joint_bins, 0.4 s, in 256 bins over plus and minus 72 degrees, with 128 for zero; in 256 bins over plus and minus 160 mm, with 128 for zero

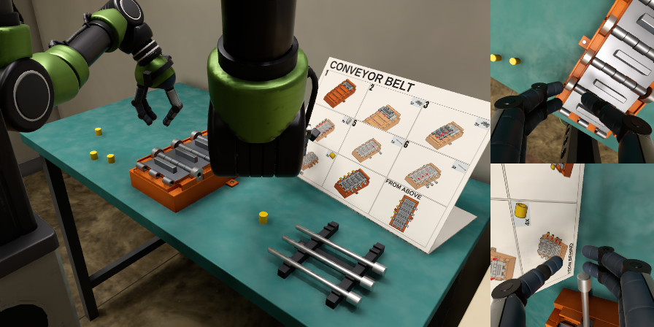R joints -40 9 70 -63 -42 -104, 560 51 912, 41 -1 -91, -91 1 -41, 23, tips 0 -20 145, 12 20 146, -12 20 146. L joints 28 -15 118 35 -97 91, 373 322 996, 6 14 -99, 44 -89 -10, 21, tips 0 20 145, 12 -19 146, -12 -19 146. Torso joints 812. Base. Camera -155 -415 1379, 65 57 -50, 66 -75 0

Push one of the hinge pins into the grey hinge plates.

123 135 119 125 125 134 49 128 128 128 128 128 128 128 128 128 128 128 128 128 128 128 43 128 128 128 128 128 128 128 128 128 128 128 128 128
